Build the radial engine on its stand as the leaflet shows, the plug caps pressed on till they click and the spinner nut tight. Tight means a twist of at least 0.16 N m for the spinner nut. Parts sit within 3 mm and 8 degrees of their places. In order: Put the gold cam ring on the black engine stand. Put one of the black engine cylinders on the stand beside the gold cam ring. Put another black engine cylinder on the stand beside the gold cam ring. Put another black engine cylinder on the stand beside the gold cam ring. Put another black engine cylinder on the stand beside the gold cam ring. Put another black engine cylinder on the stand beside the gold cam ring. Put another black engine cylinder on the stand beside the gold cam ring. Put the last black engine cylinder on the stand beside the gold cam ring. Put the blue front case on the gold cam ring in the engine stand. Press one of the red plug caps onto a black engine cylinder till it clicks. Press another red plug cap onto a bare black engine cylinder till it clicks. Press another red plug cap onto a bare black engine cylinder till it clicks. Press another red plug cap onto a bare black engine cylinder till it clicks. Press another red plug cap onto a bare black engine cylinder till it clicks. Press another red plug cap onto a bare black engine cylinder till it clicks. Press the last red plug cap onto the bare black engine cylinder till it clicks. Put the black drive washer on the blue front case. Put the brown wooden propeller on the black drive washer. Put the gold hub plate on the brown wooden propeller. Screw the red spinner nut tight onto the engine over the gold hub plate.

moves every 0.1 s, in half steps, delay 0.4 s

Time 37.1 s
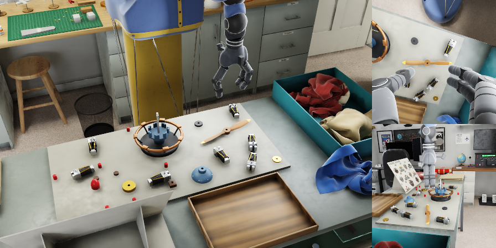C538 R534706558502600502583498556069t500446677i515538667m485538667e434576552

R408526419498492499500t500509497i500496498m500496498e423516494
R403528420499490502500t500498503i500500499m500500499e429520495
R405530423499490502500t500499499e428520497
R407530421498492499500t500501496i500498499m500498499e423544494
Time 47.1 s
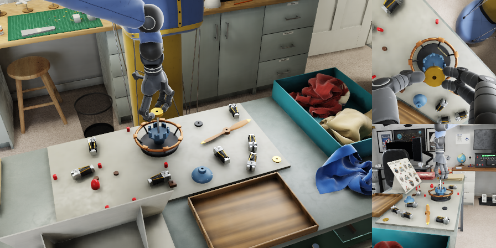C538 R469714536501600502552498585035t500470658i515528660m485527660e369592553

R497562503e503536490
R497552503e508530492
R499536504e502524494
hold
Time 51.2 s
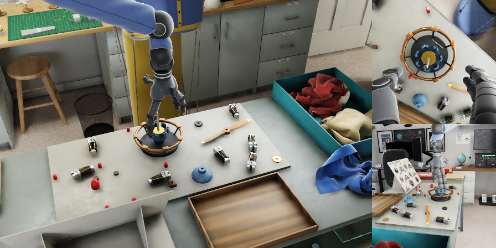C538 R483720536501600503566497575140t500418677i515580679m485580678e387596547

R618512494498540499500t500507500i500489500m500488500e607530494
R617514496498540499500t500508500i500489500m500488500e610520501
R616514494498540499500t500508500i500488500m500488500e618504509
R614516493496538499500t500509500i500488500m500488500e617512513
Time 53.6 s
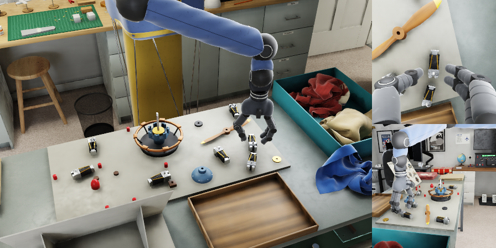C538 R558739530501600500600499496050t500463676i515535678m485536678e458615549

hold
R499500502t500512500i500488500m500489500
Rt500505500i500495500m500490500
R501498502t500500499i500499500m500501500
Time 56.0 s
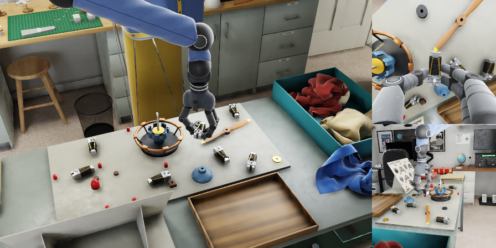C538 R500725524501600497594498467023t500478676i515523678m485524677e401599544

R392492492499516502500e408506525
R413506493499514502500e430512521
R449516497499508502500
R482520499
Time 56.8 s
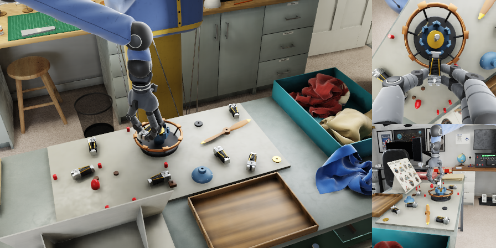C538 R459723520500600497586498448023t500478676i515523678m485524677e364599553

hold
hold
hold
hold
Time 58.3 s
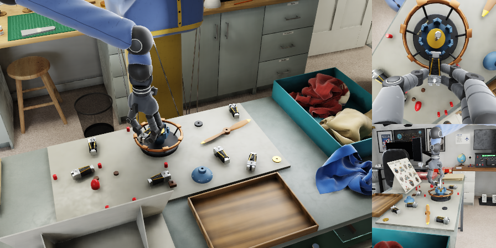C538 R459726520499600497585499448023t500478676i515523678m485524677e365601552

R503500503
R503500503
R501502502
R501502502
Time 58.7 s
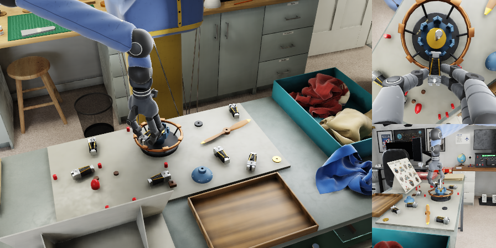C538 R459728520499600497585499447023t500478676i515523678m485524677e365602552

R501500502
hold
hold
R503504505498500501500
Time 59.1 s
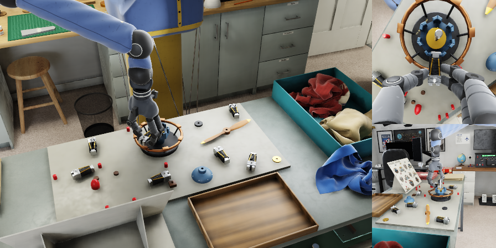C538 R459729520499600497585499447023t500478676i515523678m485524677e365602552

R503510505497500503500
R503512503
R501510504t500517494i500485495m500485495
R501506504t500506498i500495499m500495499
Rt500499500i500501500m500501500
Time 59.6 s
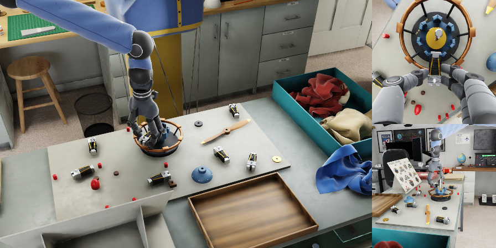C538 R459730520499600496585499447023t500478676i515523678m485524677e366603551

R501498504t500498500i500502500m500502500
Rt500498500i500503500m500503500
R501496502
Ri500502500
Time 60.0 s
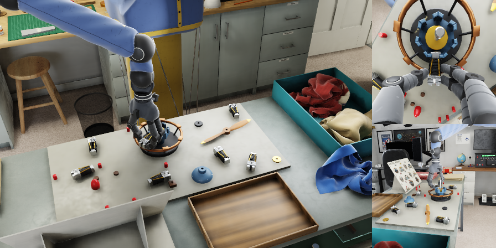C538 R459732520498600496585499447025t500476676i515523678m485524678e367604551

Ri500501500m500499500
Rm500499500
R499494502
R501476504e497488503
R503454505t500498500i500501500m500501500e494474507
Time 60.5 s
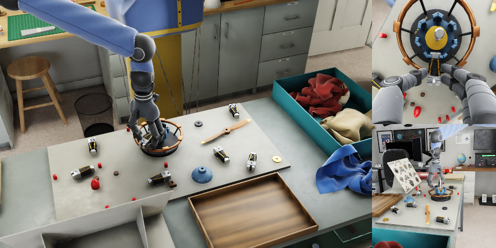C538 R459732521498600496585499447031t500474676i515527678m485527678e367604551

R512420501e500460508
R530396498500498500500t500495500i500504500m500504500e515448506
R562410492500494500500t500491500i500508500m500508500e554432498
R593442484502490501500e590440487
R613482479502488501500i500505500e612478476
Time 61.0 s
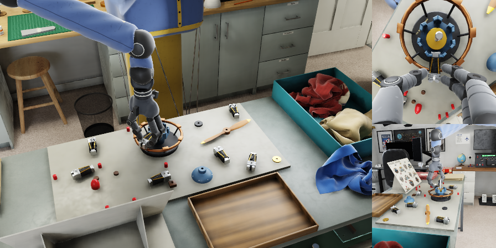C538 R459725521498600496585499447032t500473676i515527678m485527678e366598552

R620516477502488501500e617510472
R622532479502490499500m500501500e619526472
R625534482501490498500e620532477
R624536486501488498500e621536483
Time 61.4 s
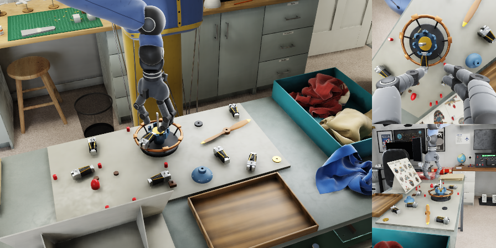C538 R475709518499600496588499452047t500464676i515534678m485534678e384586550

R622534485499488498500e623538490
R625534482499488498500e623540496
R626536478499488498500e622554500
R624536479499488498500
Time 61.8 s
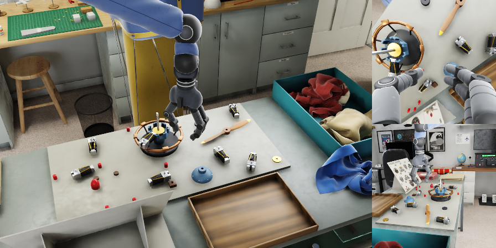C538 R502716513499600499591500459049t500464676i515535678m485535678e411592545

R621538483501488498500
R606534485499490498500
R586530488499492498500
R552522491
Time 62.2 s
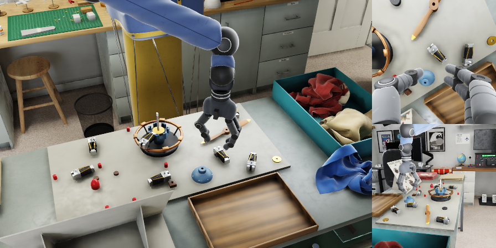C538 R530725508500600500595500468049t500464676i515535678m485535678e440601546

R526518497
R509510498
R504504501498498499500
hold
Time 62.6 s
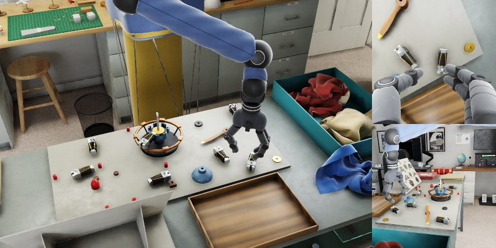C538 R551732505500600501597500475049t500464676i515535678m485535678e460610550

R501500502
hold
hold
hold
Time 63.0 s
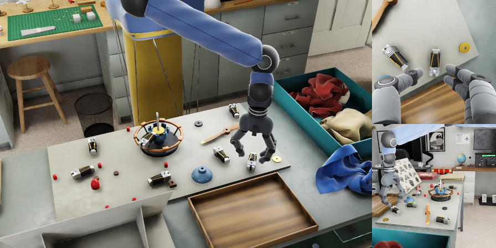C538 R553735504500600500597500476049t500464676i515535678m485535678e462611551

hold
hold
hold
R499498504
hold
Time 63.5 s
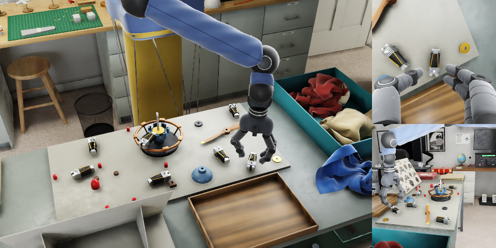C538 R553735504501600500597500476049t500464676i515535678m485535678e462611551

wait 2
R501508504
R500520506500502500500e508514502
R500534506
R502538507
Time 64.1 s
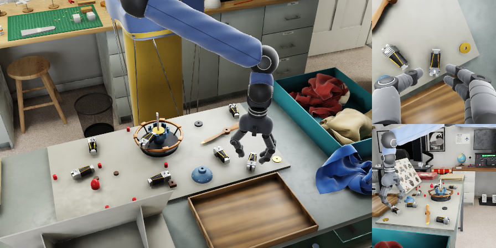C538 R553735504501600500597500476049t500464676i515535678m485535678e461611550

R503532505
R501518502t500503500i500496500m500496500
R499508502t500511500i500488500m500488500
Rt500511500m500488500
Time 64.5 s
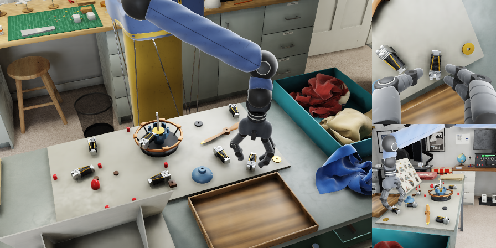C538 R553742505500600501597500475049t500464676i515535678m485535678e463615551

Rt500511500i500488500m500488500
Rt500501500i500498500m500498500
Rt500508497i500493498m500494498
Rt500518493i500487495m500487495
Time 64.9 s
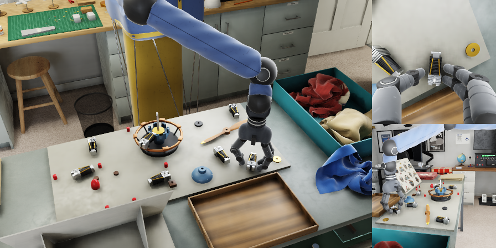C538 R553745505501600500597500475032t500472676i515526678m485526678e463617551

Rt500524490i500482493m500482493
hold
Rt500523491i500481493m500481493
R501494502
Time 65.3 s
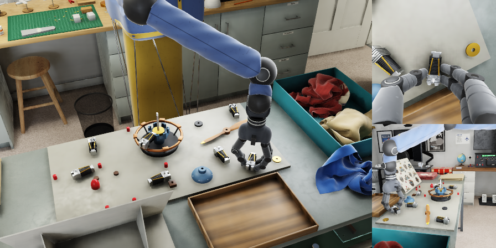C538 R553745505501600500597500475025t500476676i515523678m485523678e463617551

R499486504
R485468510498490499500
R464450517498476499500
R432442529500456500500
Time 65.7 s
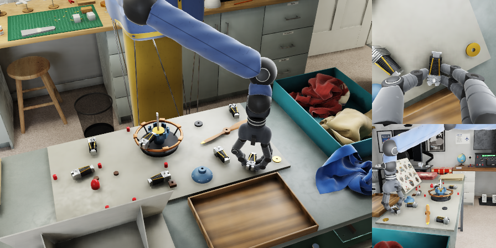C538 R553745505501600500597500475023t500477675i515523678m485523678e463617551

R406446541500436500500e405422485
R392456546500426500500
R388464548500424500500
R387470550502422501500
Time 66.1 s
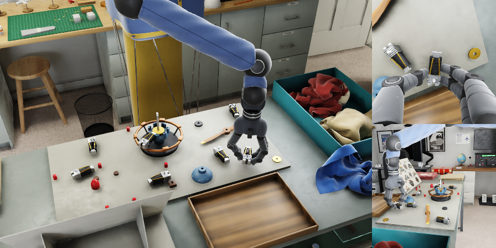C538 R545737508501600499600499493023t500477676i515523678m485523678e451608548

R388470548499422502500e401438506
R385470550500424500500e403438513
R387468550502426501500e396448515
R402474542502434501500e396486509
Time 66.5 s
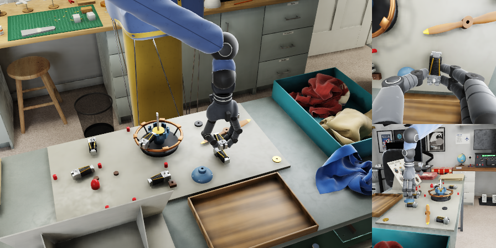C538 R520729518502600498587499549023t500477676i515523678m485523678e426591546

R421484532502446501500e402522501
R449500521502464501500e433536496
R472506513501480502500e466532495
R490506506
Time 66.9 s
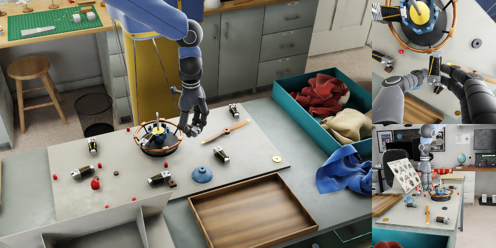C538 R497722527504600499549499587023t500477676i515523678m485523678e403580549

R499506504
R501502502500500500500
hold
hold
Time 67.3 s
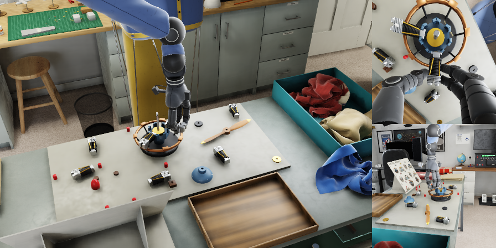C538 R489724530503600500532499595023t500477676i515523678m485523678e392585549

hold
hold
hold
hold
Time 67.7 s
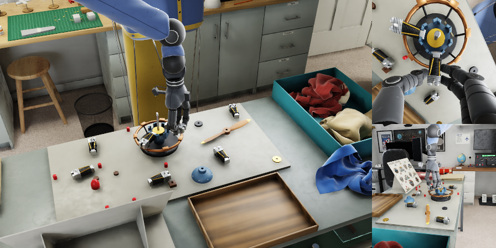C538 R488724530504600500532499595023t500477676i515523678m485523678e392586549

hold
hold
R503496503
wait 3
R499504502500496500500
R499512502500492500500
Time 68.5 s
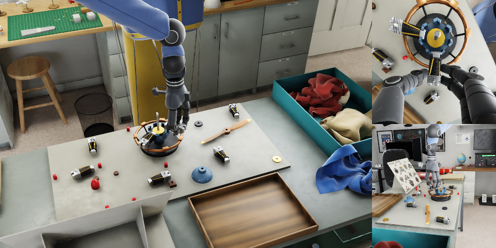C538 R489724530504600500532499595023t500477676i515523678m485523678e392586549

R499512502
R499506502
R499502502
R499502504
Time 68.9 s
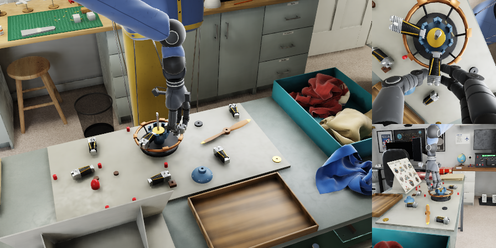C538 R489726530504600500529499596023t500477676i515523678m485523678e393587548

R499502504
R499502502
R499502502
R501504502
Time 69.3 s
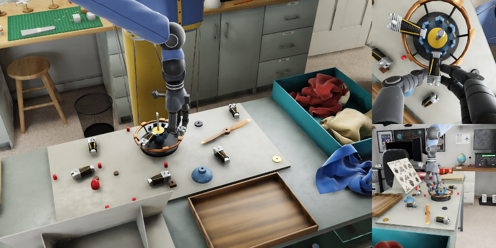C538 R488727530503600500529499596023t500477676i515523678m485523678e393588548

hold
hold
hold
R501504504498500499500
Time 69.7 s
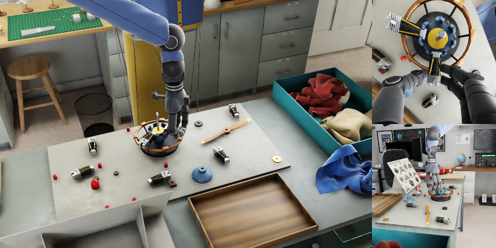C538 R488729530504600500529499596023t500477676i515523678m485523678e393589548

R501510504499500498500
R501512502
R501508502t500517493i500486495m500485495
R501504502t500506498i500495498m500495498
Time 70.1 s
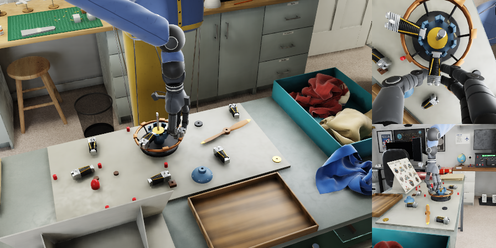C538 R488729530504600500529499596023t500477676i515523678m485523678e393589548

Rt500499500i500501500m500501500
Rt500498500i500502500m500502500
R499496502t500497500i500503500m500503500
hold
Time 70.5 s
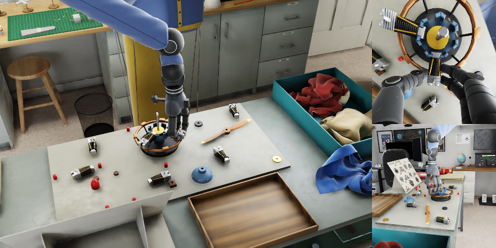C538 R488732530504600500529499596024t500476676i515523677m485523678e392591547

hold
Ri500502500m500501500
Rt500499500m500501500
R501494502m500501500
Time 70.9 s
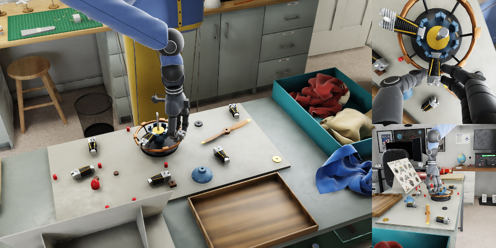C538 R488732530505600500529499596031t500473676i515526677m485526678e392591547

R503480505t500498501i500501501m500501500
R504460507500496500500e496476507
R515428514500484500500e503454513
R531410529500470500500t500496500i500504500m500505500e514442516
R554428552499450502500t500493500i500507500m500508500e545448510
R574464572499430504500e574464503
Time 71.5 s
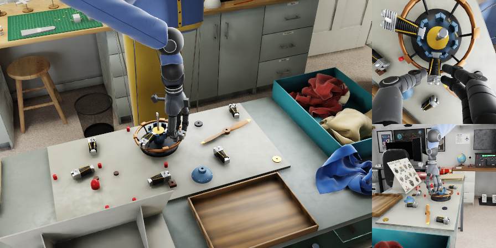C538 R488729530505600500528499596034t500471676i515528678m485528678e391588548

R585500583499416504500e596480499
R587524586501412502500e606494498
R587532586501414502500e610500499
R586530587499412502500e615502504
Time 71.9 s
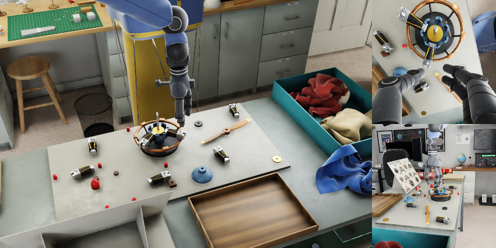C538 R497714538504600500499500600045t500466677i515533678m485533678e401576551

R588528590498412499500e619500513
R589530592498414499500
R588532588498414499500
R584534581498416499500
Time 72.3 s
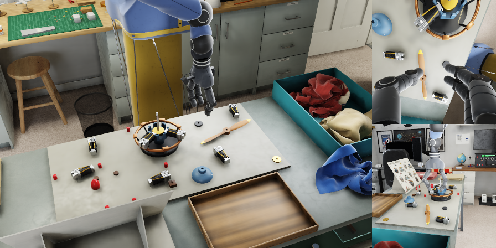C538 R516720557501600502436499577050t500463677i515535678m485536678e427574552

R572534571498428499500e600512527
R557530557498444499500e582510526
R534522536501464498500e548512515
R516516519501482498500
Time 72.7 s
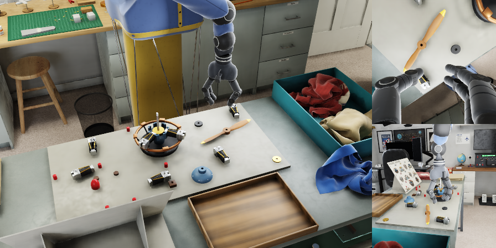C538 R536727576499600501402499521050t500463677i515535678m485536678e454575557

R506510508501494498500
R501506502
hold
hold
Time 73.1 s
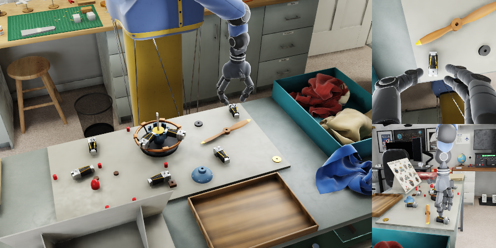C538 R547733586499600500401499483050t500463677i515535678m485536678e467577562

hold
R501508502
R499522502
R498534501
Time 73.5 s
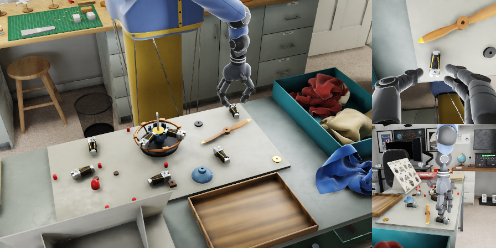C538 R547735587499600500402499482050t500463677i515535678m485536678e468578561

R498540501500502500500
R499532502
R501520504t500505500i500495500m500496500
R501508504t500512500i500487500m500488500
